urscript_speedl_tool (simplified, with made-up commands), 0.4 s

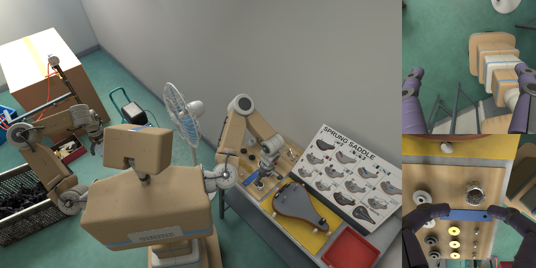R 243 1115 595, 0 100 0, -77 0 -64, 47, tips 0 -32 130, 0 31 131. L -521 939 686, 0 100 0, 99 0 13, 126, tips 0 75 146, 0 -74 147. Base. Camera 1203, -5 77 63, 100 7 0

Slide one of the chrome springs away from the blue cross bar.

right: speedl(in_tool([0.001, -0.010, 0.006, -0.01, 0.00, 0.00]), a=5)
right: rq_move(159)
right: set_thumb([0.000, 0.000, 0.000])
right: set_index([0.000, 0.000, 0.000])
left: speedl(in_tool([0.006, 0.011, -0.001, 0.00, 0.00, 0.00]), a=5)
left: rq_move(0)
left: set_thumb([0.000, 0.000, 0.000])
left: set_index([0.000, 0.000, 0.000])
set_base([-0.011, 0.031, 0.000])
